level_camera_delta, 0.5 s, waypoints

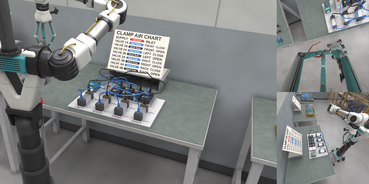R -471 509 1392, -11 98 18, 40 21 -89, 2, tips 0 -7 201, 5 2 199, -8 6 201. Base. Camera 1803, 2 48 87, 100 -5 0

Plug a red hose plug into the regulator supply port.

R519581529498426486498t500510496i491495497m512492495
